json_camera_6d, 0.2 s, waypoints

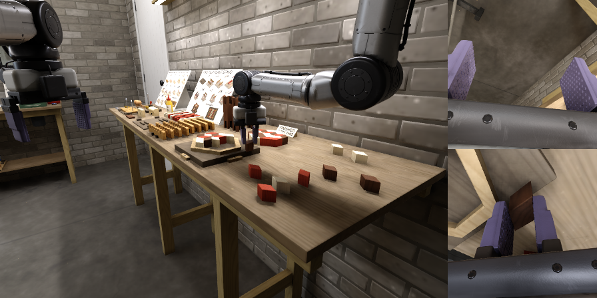R 81 -32 786, 3 95 31, 100 -5 4, 25. L -315 -40 460, 3 95 31, 57 -27 78, 94. Base. Camera 274, -3 -95 -31
{"right": {"position": [0.081, -0.032, 0.786], "rotation": [-0.052, -0.310, 0.949, 0.998, -0.049, 0.039], "gripper": 0.025}, "left": {"position": [-0.315, -0.040, 0.460], "rotation": [-0.822, -0.153, 0.548, 0.568, -0.274, 0.776], "gripper": 0.094}, "base": [0.000, 0.000, 0.000]}

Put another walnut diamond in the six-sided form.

{"right": {"position": [0.080, -0.041, 0.783], "rotation": [-0.053, -0.310, 0.949, 0.998, -0.049, 0.039], "gripper": 0.000}, "left": {"position": [-0.315, -0.040, 0.459], "rotation": [-0.822, -0.153, 0.548, 0.568, -0.274, 0.776], "gripper": 0.094}, "base": [0.000, 0.000, 0.000]}
